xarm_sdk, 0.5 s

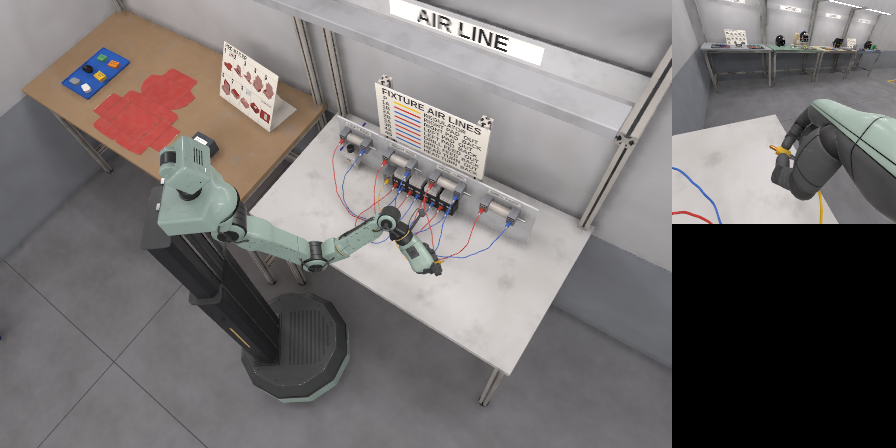R 741 -49 243, 50 7 -86, 20 -98 3, 1, tips 23 40 129, 25 67 131, 8 54 75, -13 52 67. Base. Camera 609 -826 1925, -12 50 -86, 99 -2 -15
arm.set_servo_cartesian([740.7, -48.8, 243.0, 178.0, -30.2, 12.5])
arm.set_gripper_position(11)
arm.move_thumb(23.1, 40.2, 128.8)
arm.move_index(24.5, 67.4, 130.8)
arm.move_middle(7.9, 54.1, 75.1)
arm.move_ring(-13.4, 51.9, 67.1)
base.move(0.0, 0.0, 0.0)

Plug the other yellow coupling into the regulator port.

arm.set_servo_cartesian([700.9, -55.2, 218.8, 177.0, -30.7, 17.1])
arm.set_gripper_position(0)
arm.move_thumb(24.3, 45.8, 126.4)
arm.move_index(25.5, 61.7, 128.1)
arm.move_middle(7.9, 54.1, 75.5)
arm.move_ring(-13.4, 51.9, 67.0)
